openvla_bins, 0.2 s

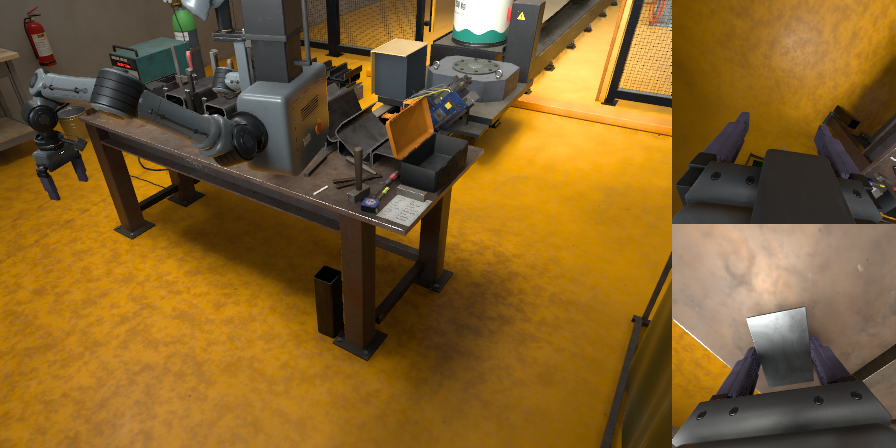R -275 -280 2284, 5 82 57, 88 -30 36, 70. L -746 -106 1365, 4 82 58, 34 -55 76, 94. Base. Camera 1116, -4 -82 -58

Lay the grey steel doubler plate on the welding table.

129 141 137 128 128 128 162 128 128 128 128 128 128 255 128 128 128
